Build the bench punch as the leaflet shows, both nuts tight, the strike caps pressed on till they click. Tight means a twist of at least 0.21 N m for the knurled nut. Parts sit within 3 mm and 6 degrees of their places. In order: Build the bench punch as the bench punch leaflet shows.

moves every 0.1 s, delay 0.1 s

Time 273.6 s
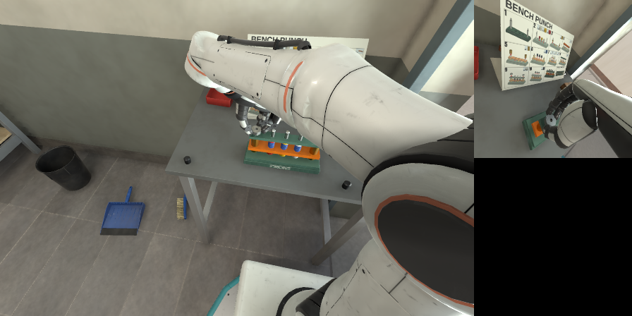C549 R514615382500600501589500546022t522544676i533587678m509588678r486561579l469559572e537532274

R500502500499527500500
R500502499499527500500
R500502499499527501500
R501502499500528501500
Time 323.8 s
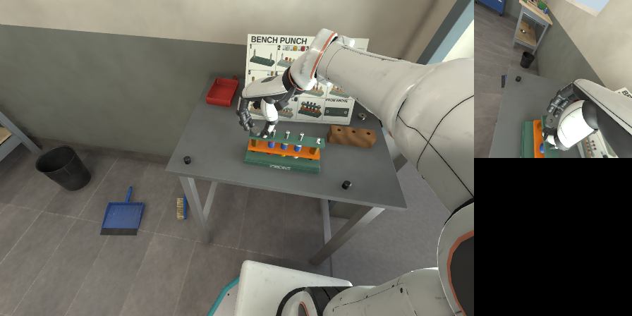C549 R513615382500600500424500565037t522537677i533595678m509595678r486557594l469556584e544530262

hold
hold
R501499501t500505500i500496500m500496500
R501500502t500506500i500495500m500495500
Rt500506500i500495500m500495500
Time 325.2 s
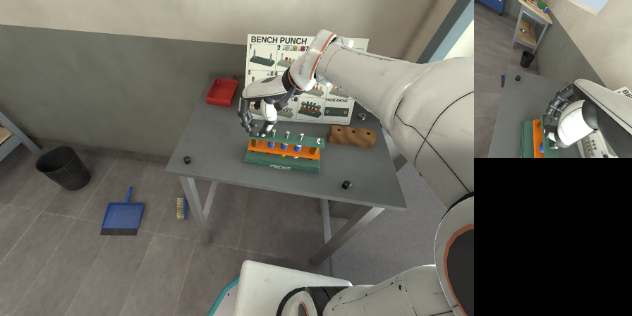C549 R513615383500600500424501565022t521545677i534588678m509587677r486557590l470557580e544530263

R500499500500501500500r500501496l501501497
R500499500500504500500r500501496l500501497
R500499500500507500500
R500499500500510500500r500501496l500501497
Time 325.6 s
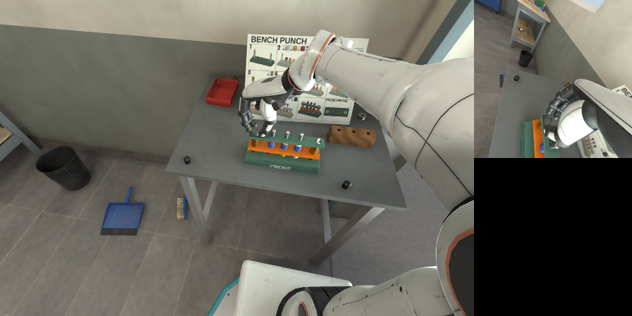C549 R513615383500600499427501568022t521545677i533588678m508587677r486558585l470558576e544530262

R500499500501513500500
R500499500501514500500r500501497l500501497
R500499500501514500500m500492497r499502498
R500499500500514500500
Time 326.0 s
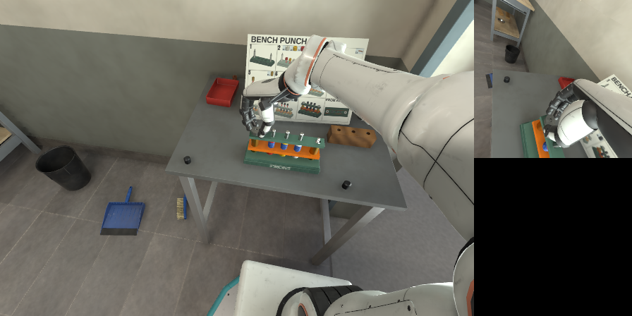C549 R514615383500600499441501581022t522545677i533588678m508587677r486559581l469559573e544531258

R500499500500514500500
R500499500501511499500i499490497r500502499
R500499500501508499500
hold
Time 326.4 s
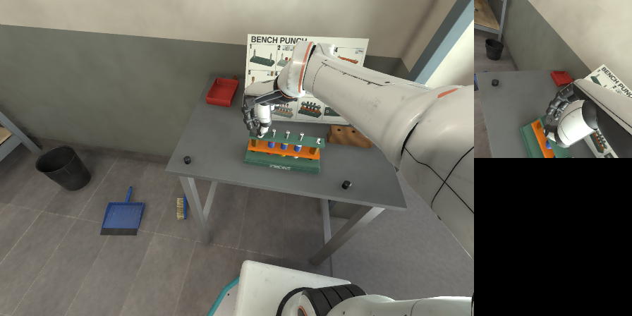C549 R514615383500600499457501590022t522545677i534588678m509587677r486561580l469559572e545531254

R500499500500501500500
hold
hold
R500499500500503500500
R500499500500507500500
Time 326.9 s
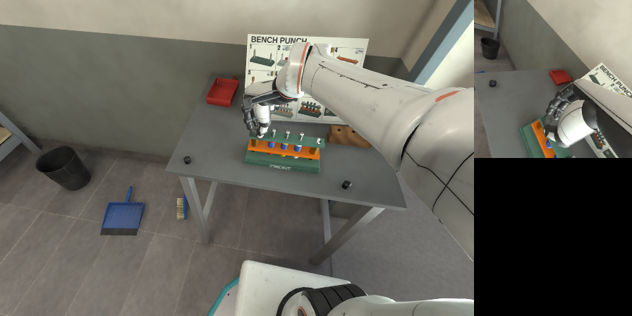C549 R514615383500600499459501591022t521545677i534588678m509587678r486561580l469559572e545531254

R500499500500511500500
R500499500500513500500
R500499500501514499500
R500499500501514499500
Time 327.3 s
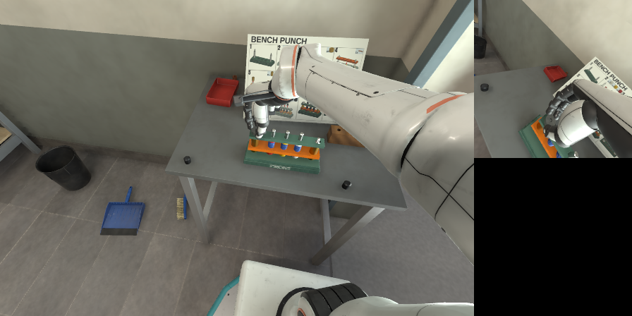C549 R514615383500600499473501596022t521545677i534588678m509587678r486561580l469559572e546531252

R500499500500514500500
R500499500500513500500
R500499500500511499500
R500499501500508499500
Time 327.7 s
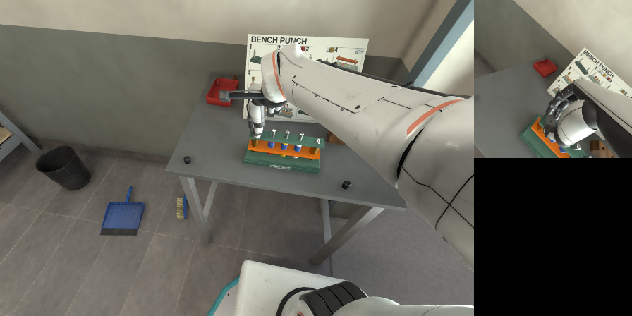C549 R514615382499600499494501600022t521545677i534588678m509587678r486561580l469559572e547531252

hold
R500499500500501500500
hold
hold
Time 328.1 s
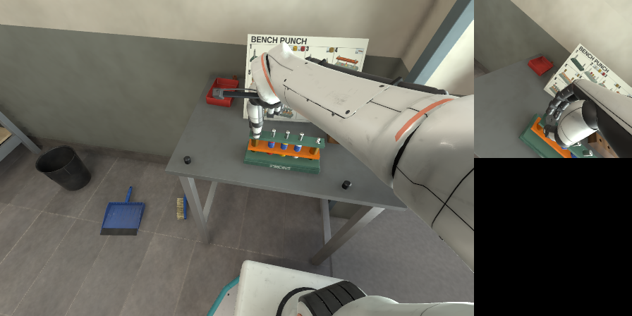C549 R514615382500600499501501600022t521545677i534588678m509587678r486561580l469559572e547531252

R500499500500503500500
R500499500500507500500
R500499501500511500500
R500499501500513500500
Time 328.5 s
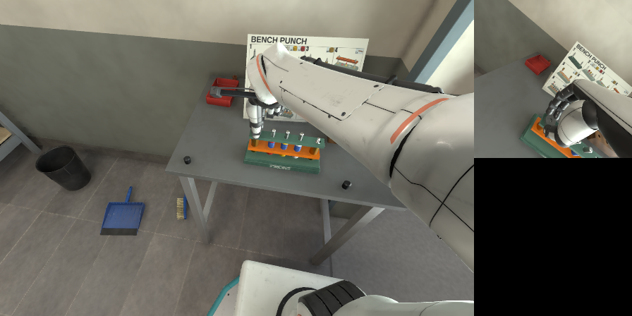C549 R514615382499600499509501600022t521545677i534588678m509587678r486561580l469559572e547531253

R500499501501514499500
R500499501500514499500
R500499501500514500500
R500499501500514500500
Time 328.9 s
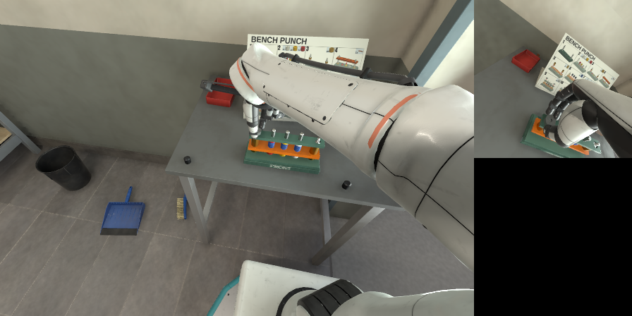C549 R514615382499600499529501596022t521544677i534588678m509587678r486561580l469559572e547531256

R500499501500511499500
R500499501500507499500
R500499501500504500500
hold
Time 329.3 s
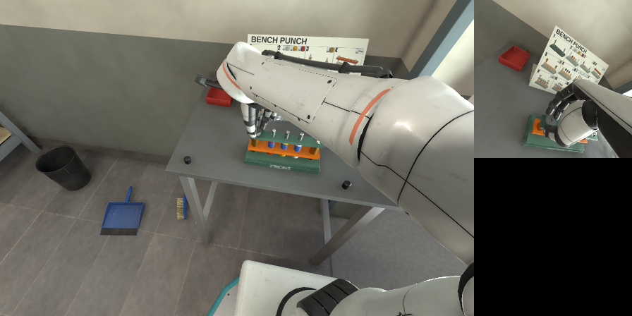C549 R514615382500600500543500590022t521545677i534588678m509587678r486561580l469559572e545530259

Rt505521494i498490497
hold
hold
R500499501500504500500
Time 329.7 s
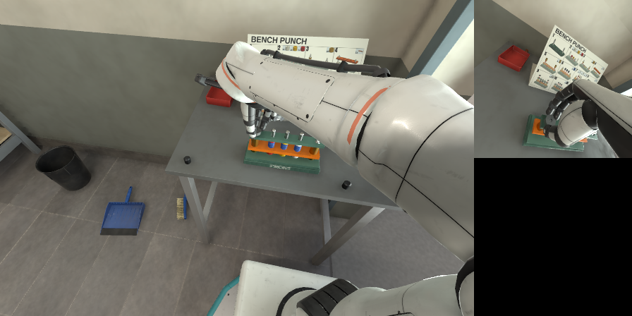C549 R514615382500600500544501590022t521544677i534588678m509587678r486561580l469559572e545530259

R500499501500508500500
R500499501500510500500
R500499501500512500500
R500499501500514500500
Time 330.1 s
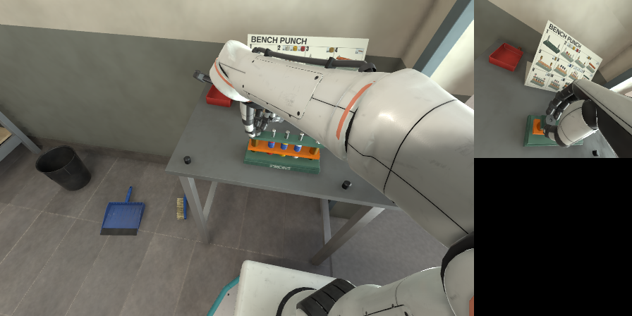C549 R514615382499600500554501584022t521544677i534588678m509587678r486561580l469559572e544530261

R500499501500514499500
R500499501500514499500
R500499501499514500500
R500499501499511500500
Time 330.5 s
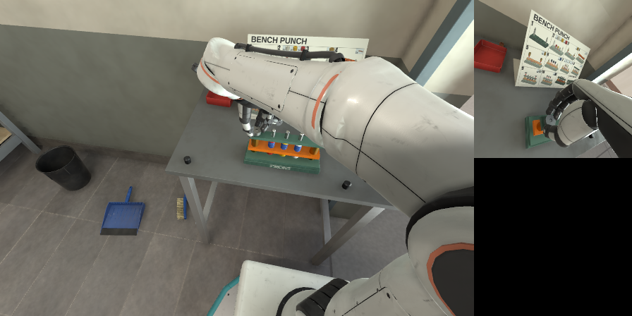C549 R514615382500600500571500570022t521545677i534588678m509587678r486561580l469559572e541531266

R500499501500507500500
R500499501500504500500
hold
hold
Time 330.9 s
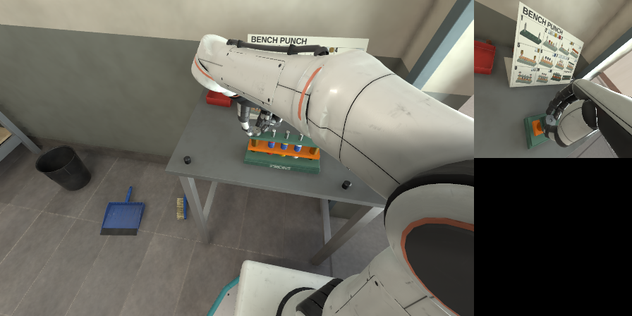C549 R514615382499600500578501563022t521545677i534588678m509587678r486561580l469559572e539531270

R500498501500503500500
R500498501500507500500
R500499502500511500500
R500499502500513500500
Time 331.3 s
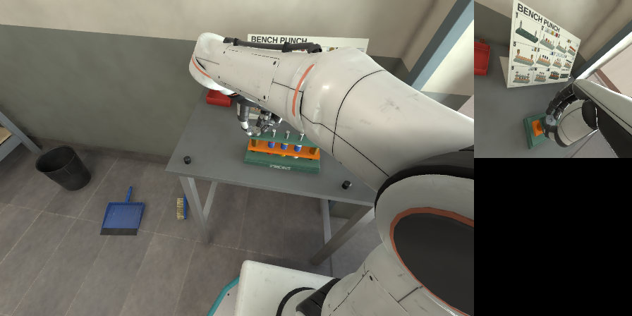C549 R514615382499600500582501557022t521545677i534588678m509587678r486561580l469559572e538531272

R500498501500514500500
R501499501500514500500
R501499501500514500500
R500498501500513500500
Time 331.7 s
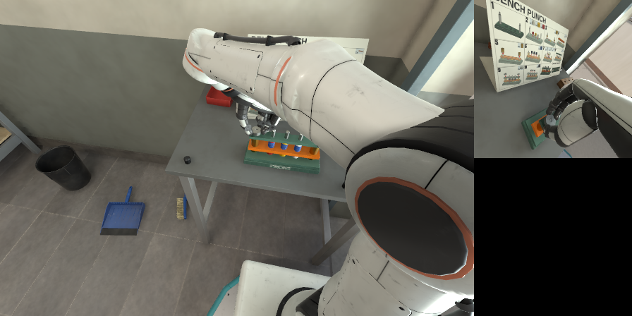C549 R514615382499600500592501539022t521545677i534588678m509587678r486561580l469559572e535532277

R500499501499511500500
R501499501499508500500
R501499501500504500500
hold
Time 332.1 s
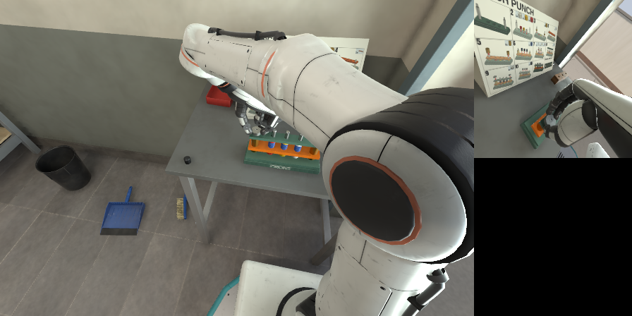C549 R513615382500600499597501526022t520545677i534588678m509587678r486561580l469559572e532534282

R501499500500501500500
hold
Rt507520494
hold
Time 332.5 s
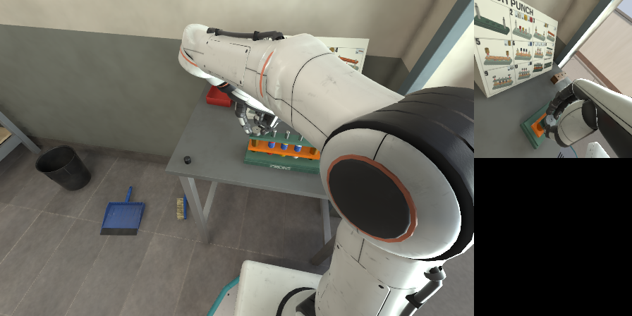C549 R513615382500600499597500525022t520545677i534588678m509587678r486561580l469559572e532534282

hold
R501499501501505501500
R501499501501509501500
R501499501500512500500
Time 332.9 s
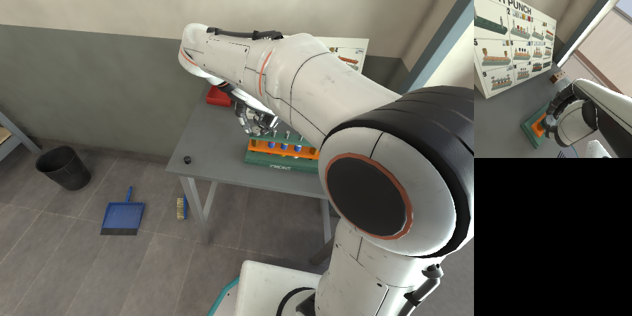C549 R513615382500600500598500522022t520545677i534588678m509588678r486561580l469559572e532534283

R502499501500514500500
R502499500500516501500
R502499500501516502500t510520494
R502500500501516502500
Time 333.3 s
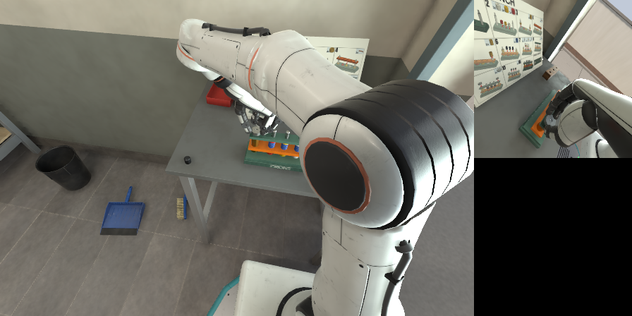C551 R517613375501600500600499499022t520545677i534588678m509587678r486561580l469559572e530535283

R502500500501516502500
R502499501500513502500i497489496m500491496
R502499502500509501500
hold
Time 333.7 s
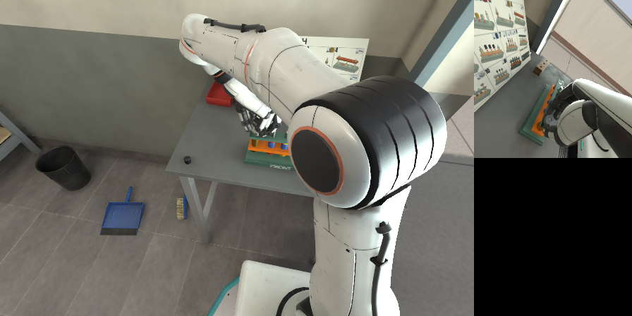C549 R513615381500600500599500484022t523545677i533588678m509587678r486561580l469559572e527538293

hold
hold
R501499501500505500500
R502499501500511500500t505520494
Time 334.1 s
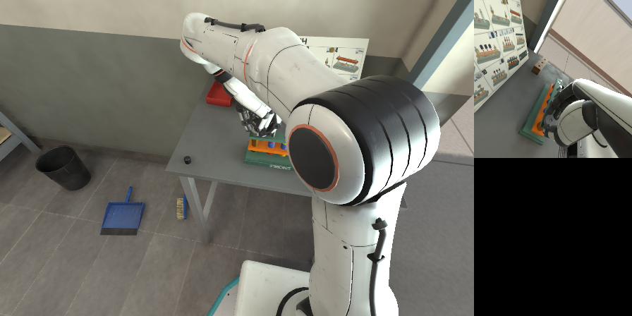C549 R513615381500600500598500481022t523545677i533588678m509587678r486561580l469559572e527538294

R502499501500515500500
R502499501500518500500
R502499501500520500500
R502498501500520501500
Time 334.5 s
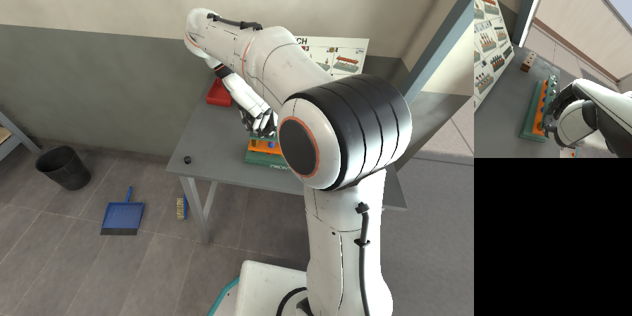C549 R513615381500600500591500458022t522545677i533588678m509587678r486561580l469559572e526541300

R502498501500520501500
R502499501500520500500
R502499501500519500500
R502499501500519500500
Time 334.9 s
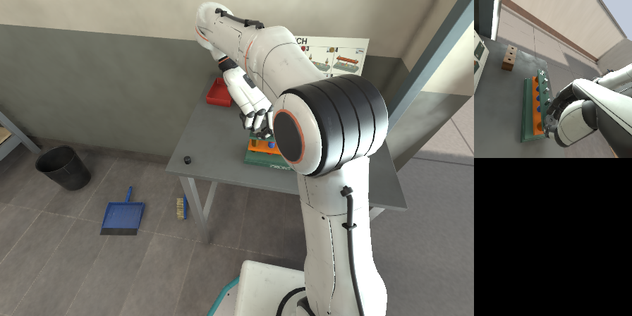C550 R513615382500600500573500431022t521545676i533588678m509588678r486561580l469559572e525546307

R502499500500516500500
R502499500500512501500
hold
hold
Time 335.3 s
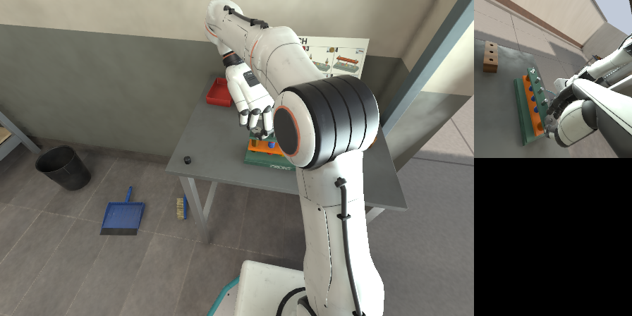C550 R513615382500600500560500420022t519545676i533588678m509589678r486561580l469559572e526547310

R501499500500501500500
hold
hold
Rt507515496i499492497m499491496
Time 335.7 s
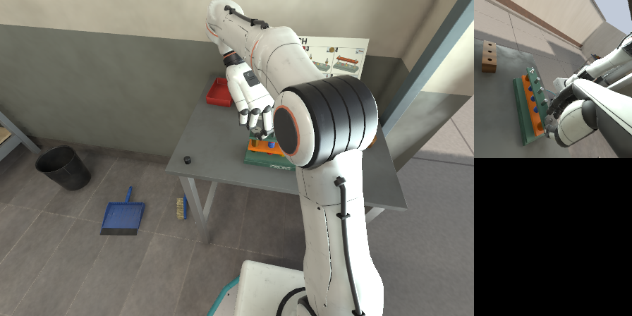C550 R513615382500600500560500420023t519545676i533588677m509589678r486561580l469559572e526548311

Rt502505499i500497499m500497499
Rt500499500i500501500m500501500
Rt500499500m500501500
R501499499t501498500i499502500m500501500
Rt501498500i500502500m500502500
R501499499t501494500i500506500m500505500r500499502l500499502
Rt501495500m500505499r500500505
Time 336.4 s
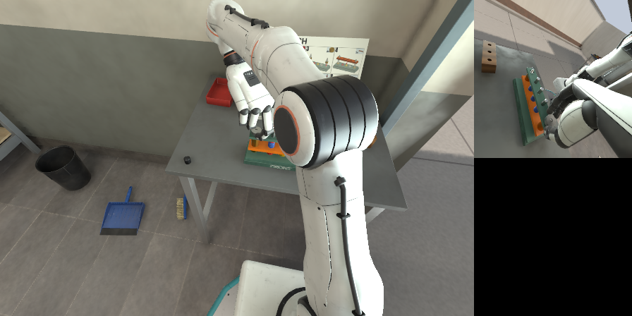C550 R513615382500600500559500419029t519542677i533591678m509592678r486561580l469559572e526548311

Rt502496500i500503500m500503499r500497508l501497507
Rr500499504l500498504
Rt501500500i501499500m500499500r500496506l501498508
Rr500497505
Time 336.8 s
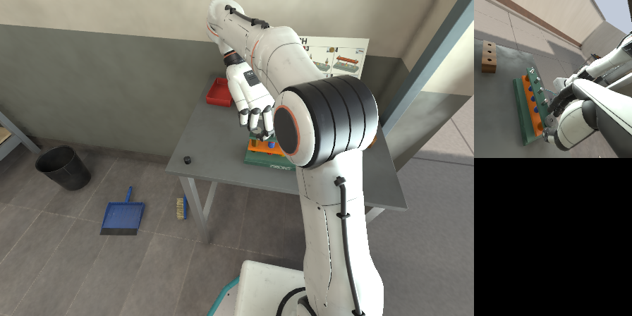C550 R513615382500600500559500419037t521537677i533596678m509596677r486559587l469556578e526548311

R501498498l501499505
R501494498501500500500r500500503
R502491498r500501502l500500501
R501493498r500501502
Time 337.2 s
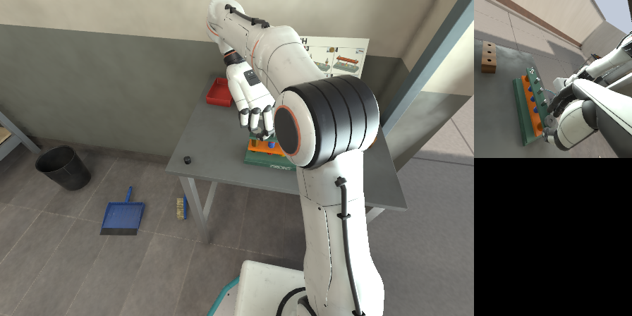C550 R513614382500600501559501419036t521538677i534595678m509595678r486556592l470555584e526547310

hold
hold
R501499499
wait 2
R501497499501495500500
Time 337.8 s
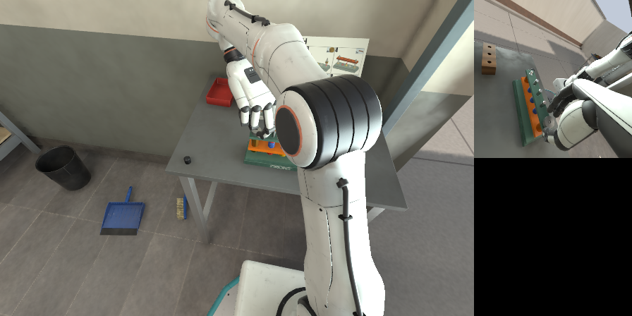C550 R513613382500600501559501419036t521538677i534595678m509595678r486557594l470555584e526547310

R500496498501490500500
R500493497500486500500
R501491497500483500500
R500489497500482500500
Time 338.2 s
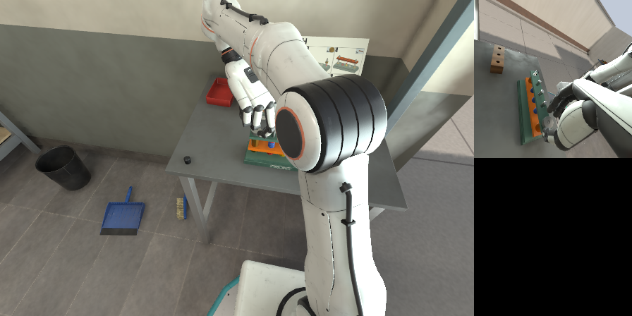C550 R513611381499600501569501428036t521538677i534595678m509595678r486557594l470555584e526545307

R500490497500481500500
R500493498500475500500
R500497498501469500500
R501498498501463499500
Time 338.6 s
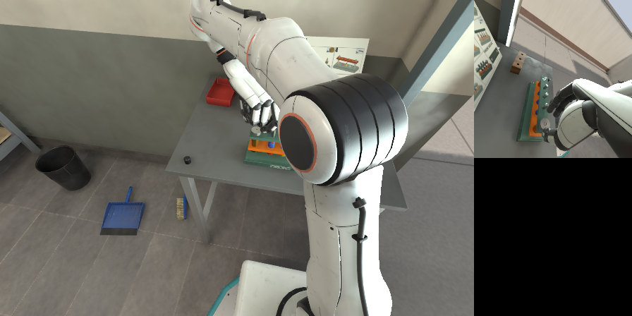C550 R513608381499600500589501454036t521538677i534595678m509595678r486557594l470555584e526541300

R501498499501460499500
R501498499501459500500
R501498498501458500500
R501498498501457500500
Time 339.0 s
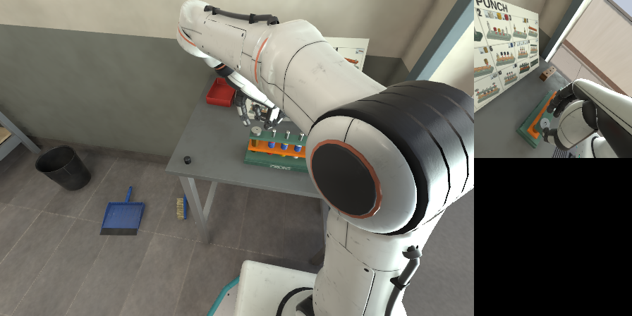C550 R514608381499600499598501519036t521538677i534595678m509595678r486557594l470555584e534533280

R500498498502457500500
R501499499502458501500
R501498499502459501500
R501498499502459501500
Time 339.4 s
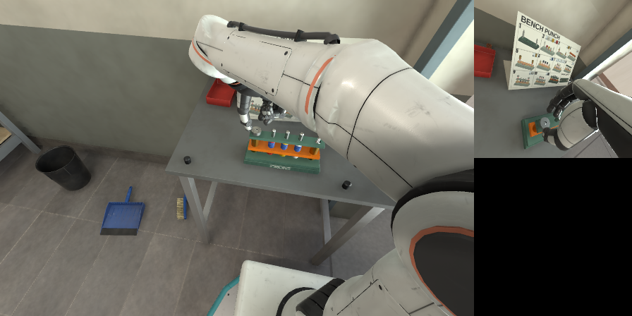C549 R514608382500600499572501570036t521538677i534595678m509595678r486557594l470555584e541531267

R502498498501459501500
R502498498501464501500
R502498499502470501500
R502499499502473501500
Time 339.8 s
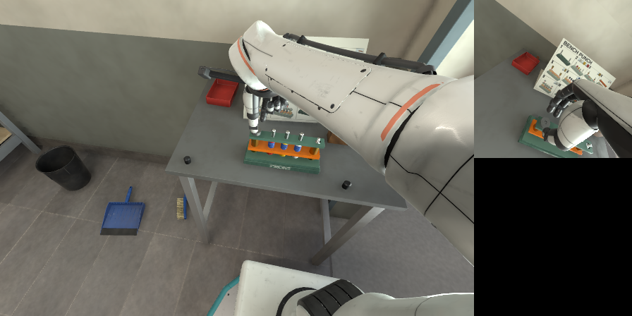C549 R514608382500600498520502598036t521538677i534595678m509595678r486557594l470555584e547531254

R502499500501475501500
R502499500501477501500
R502499500501477501500
R503499499500477501500
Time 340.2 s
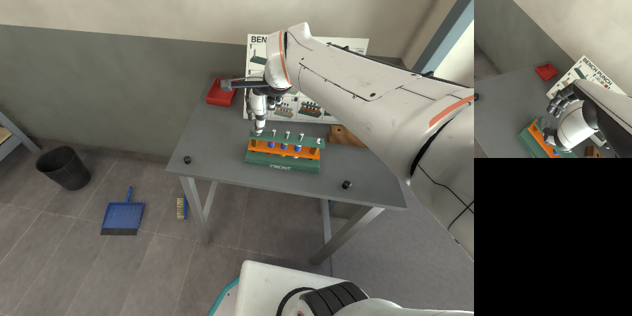C549 R514608382501600499476501597036t521538677i534595678m509595678r486557594l470555584e546531250

R502500500500477501500
R501500500500476501500
R501501500500477501500
R502503499499480502500
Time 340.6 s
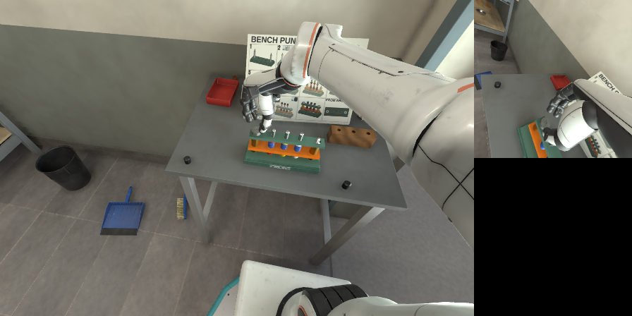C549 R514608382502600500447501585036t521538677i534595678m509595678r486557594l470555584e545531253

R502507499499483502500
R501512499500487501500
R501514499500492501500
R501511500499496501500
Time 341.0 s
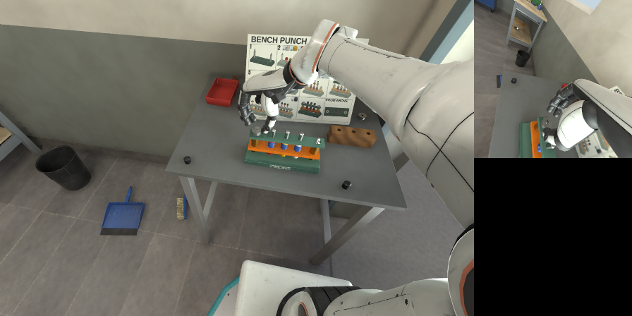C549 R514611382501600501427500568036t521538677i534595678m509595678r486557594l470555584e544530259

R501507500
R500505499
R500502499500500500500
hold
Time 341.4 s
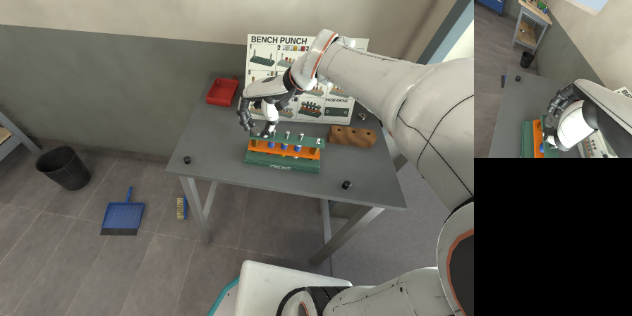C549 R513615382500600500424500565036t521538677i534595678m509595678r486557594l470555584e544530262

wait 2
R501500500t500505500i500496500m500496500
R501500501
Rt500505500i500496500m500496500
Rt500504500i500496500m500496500
